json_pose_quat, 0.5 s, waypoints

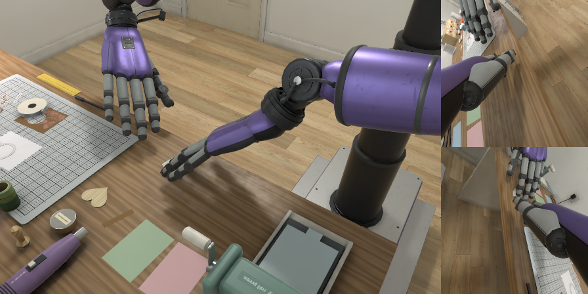R 482 -651 763, 19 -7 -98, 55 84 5, 52, tips 98 182 130, 47 251 169, 7 268 178, -31 254 171, -69 215 149. L 571 -213 755, 26 18 -95, -17 98 14, 52, tips 97 -182 130, 47 -251 169, 8 -269 178, -30 -253 170, -68 -211 154. Camera 1086 92 1438, -61 -43 -67, -58 82 1
{"right": {"position": [0.482, -0.651, 0.763], "rotation": [0.099, 0.287, 0.953, -0.005], "gripper": 0.052, "thumb": [0.098, 0.182, 0.130], "index": [0.047, 0.251, 0.169], "middle": [0.007, 0.268, 0.178], "ring": [-0.031, 0.254, 0.171], "little": [-0.069, 0.215, 0.149]}, "left": {"position": [0.571, -0.213, 0.755], "rotation": [0.139, -0.076, 0.984, 0.081], "gripper": 0.052, "thumb": [0.097, -0.182, 0.130], "index": [0.047, -0.251, 0.169], "middle": [0.008, -0.269, 0.178], "ring": [-0.030, -0.253, 0.170], "little": [-0.068, -0.211, 0.154]}}

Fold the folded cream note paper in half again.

{"right": {"position": [0.462, -0.603, 0.754], "rotation": [0.099, 0.332, 0.938, -0.006], "thumb": [0.098, 0.182, 0.131], "ring": [-0.031, 0.254, 0.170]}, "left": {"position": [0.571, -0.209, 0.749], "rotation": [0.138, -0.071, 0.982, 0.108], "gripper": 0.049, "thumb": [0.098, -0.181, 0.130], "index": [0.049, -0.248, 0.172], "middle": [0.009, -0.266, 0.182], "little": [-0.070, -0.215, 0.149]}}
